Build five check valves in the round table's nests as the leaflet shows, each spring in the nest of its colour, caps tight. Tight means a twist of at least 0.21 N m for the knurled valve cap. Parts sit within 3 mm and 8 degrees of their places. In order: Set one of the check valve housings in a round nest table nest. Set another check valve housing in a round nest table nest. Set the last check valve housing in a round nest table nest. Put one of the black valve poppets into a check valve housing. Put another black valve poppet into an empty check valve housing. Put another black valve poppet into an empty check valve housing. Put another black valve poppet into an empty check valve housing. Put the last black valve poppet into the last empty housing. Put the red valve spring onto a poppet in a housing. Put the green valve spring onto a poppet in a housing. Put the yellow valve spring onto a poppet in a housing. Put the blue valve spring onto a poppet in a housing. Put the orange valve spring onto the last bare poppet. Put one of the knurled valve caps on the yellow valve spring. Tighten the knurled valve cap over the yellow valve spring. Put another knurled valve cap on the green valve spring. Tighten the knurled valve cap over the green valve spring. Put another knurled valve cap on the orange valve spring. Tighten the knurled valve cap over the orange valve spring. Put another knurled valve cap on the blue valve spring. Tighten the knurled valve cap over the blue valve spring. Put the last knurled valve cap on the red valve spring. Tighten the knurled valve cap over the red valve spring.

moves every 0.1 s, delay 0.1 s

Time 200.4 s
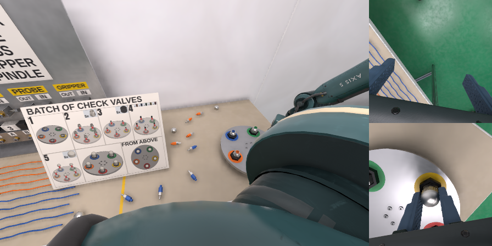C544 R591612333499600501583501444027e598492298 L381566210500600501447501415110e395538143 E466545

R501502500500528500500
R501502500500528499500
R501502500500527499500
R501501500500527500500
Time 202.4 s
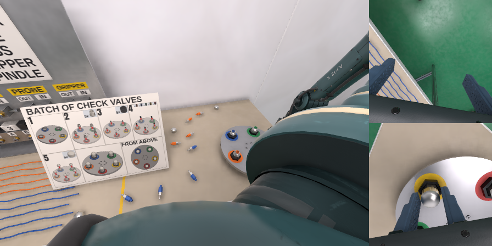C544 R591616336501600501451502413035e585491311 L381570211500600501447501415110e395541144 E466545

hold
hold
R500500500500489500500
R500500500500469500500
R500500500500454500500
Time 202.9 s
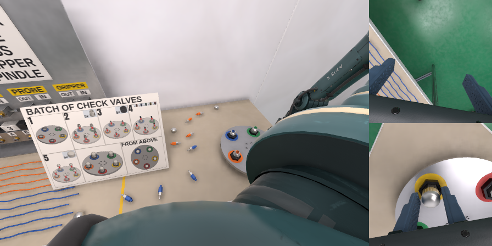C544 R591616336501600501456502410035e585491310 L381570211500600501447501415110e395541144 E466545

R500500500500449500500
R500500500500449500500
R500500500500449500500e517506487
R500500500500449500500e517507486
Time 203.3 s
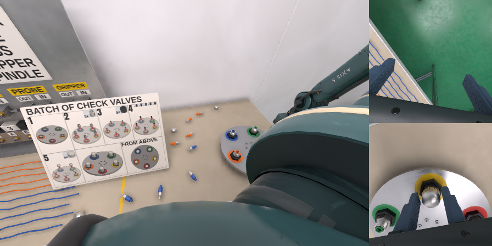C544 R590616336500600502518502402035e590493306 L381570211500600501447501415110e395541144 E466545

R500500500500449500500e515507487
R500501500500449500500e513508488
R500500500500449500500e512507489
R500500500500450500500e511507489
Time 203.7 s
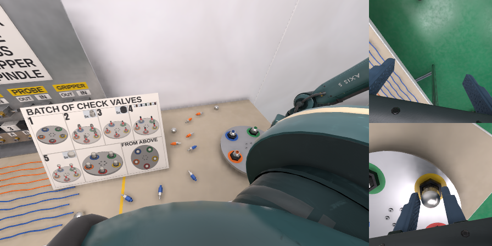C544 R590616336499600501582502442035e597497300 L381570211500600501447501415110e395542144 E466545

R500500500500449500500e511507490
R500500500500449500500e510507491
R500500500500449500500e509507491
R500501500500450500500
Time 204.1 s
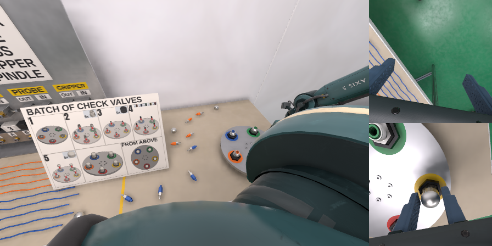C544 R591616336498600500597502525035e602500296 L381570211500600501447501415110e395541144 E466545

R500500500500449500500
R500500500500449500500
R500500499500449500500
R500500500500449500500
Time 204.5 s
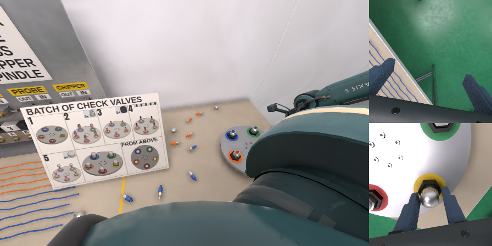C544 R591616336499600499561501579035e605502293 L381570211500600501447501415110e395541144 E466545

R499500500500449500500
R500500500500449500500
R500500500500449500500
R500500500500449500500
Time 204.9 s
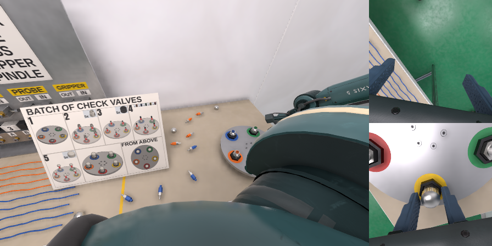C544 R591616336500600499479501598035e607504290 L381570211500600501447501415110e395541144 E466545

R500500500499449500500
R500500500500449500500
R500500500500449500500
R500500500500460500500e504505495
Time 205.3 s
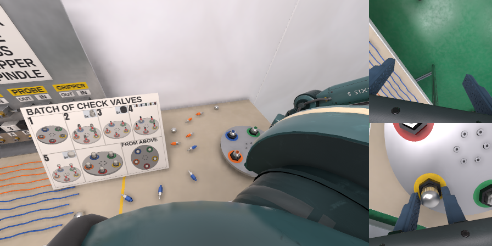C544 R591616336501600499417502556035e608506289 L381570211500600501447501415110e395541144 E466545

R500500500500481500500
R500500500500495500500
hold
hold
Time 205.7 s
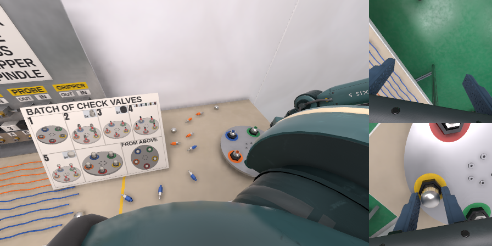C544 R591616336501600500403501522035e609507288 L381570211500600501447501415110e395541144 E466545

R500500500500500500488
hold
hold
hold
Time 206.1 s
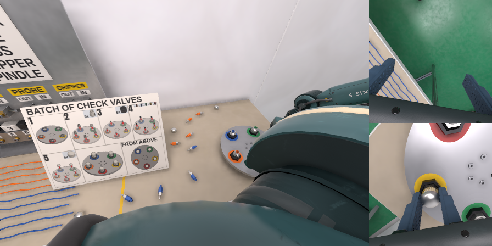C544 R591616336501600499402502522027e609507288 L381570211500600501447501415110e395541144 E466545

hold
R500500500500500500494
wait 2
R500501500500506500500
R500501500500517500500
R500502500500524500500
R500502500500526500500
